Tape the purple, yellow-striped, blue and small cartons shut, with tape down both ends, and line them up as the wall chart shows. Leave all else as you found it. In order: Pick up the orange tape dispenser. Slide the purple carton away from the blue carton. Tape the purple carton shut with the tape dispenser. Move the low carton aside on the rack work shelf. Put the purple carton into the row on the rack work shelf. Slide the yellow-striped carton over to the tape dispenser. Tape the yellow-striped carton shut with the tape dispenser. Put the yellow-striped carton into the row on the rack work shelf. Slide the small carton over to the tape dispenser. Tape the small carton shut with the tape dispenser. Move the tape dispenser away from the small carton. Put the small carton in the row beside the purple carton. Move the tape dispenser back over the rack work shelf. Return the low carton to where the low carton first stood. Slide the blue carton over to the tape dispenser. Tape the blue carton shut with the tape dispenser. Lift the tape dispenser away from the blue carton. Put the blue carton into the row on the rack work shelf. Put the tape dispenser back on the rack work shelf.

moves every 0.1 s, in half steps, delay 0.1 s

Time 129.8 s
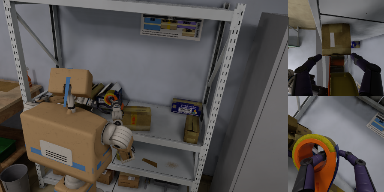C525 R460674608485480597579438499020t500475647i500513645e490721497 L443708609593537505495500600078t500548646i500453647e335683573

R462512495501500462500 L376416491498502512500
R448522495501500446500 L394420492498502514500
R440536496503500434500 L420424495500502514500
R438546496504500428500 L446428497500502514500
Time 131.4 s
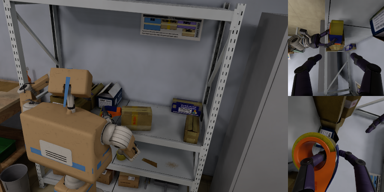C525 R438708606471501596478403495020t500476647i500512645e497719500 L411681607585552503496500600078t500548646i500453647e314662568

R510522497
R512524498
R513524496
R511522495499500504500
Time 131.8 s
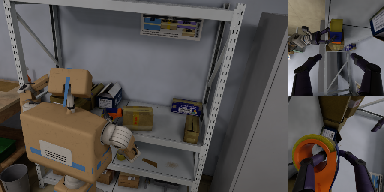C525 R440713607471502596477403495020t500476647i500513645e498720498 L411681607585552503496500600078t500548646i500453647e315662568

R496510497501500510500
R482498498500500514500
R470488496501502508500
R465472493500504498500
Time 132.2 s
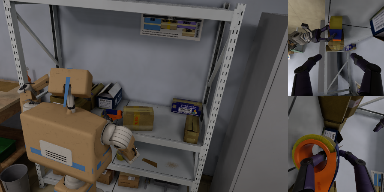C525 R438715607471500596483402495020t500476647i500513645e496721497 L411681607585552503496500600078t500548646i500453647e315662568

R474432484500504502500
R494386473500502512500t500530486i500465478e504488517
R514370454501500520500e519490509
R532376440501500524500e525496497
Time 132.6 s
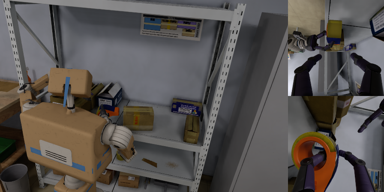C525 R434699603473499596487401496020t500476647i500512645e493720499 L411681607585552503496500600078t500548646i500453647e315662568

R550388432500500526500
R557410435501500522500
R540446457502500514500
R517478482
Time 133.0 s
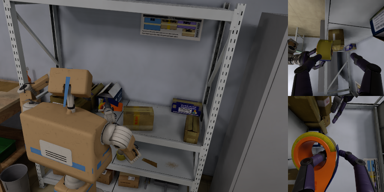C525 R445678590473496596504400497020t500476646i500512645e499720497 L411681607585552503496500600078t500548646i500453647e314662568

hold
hold
hold
hold
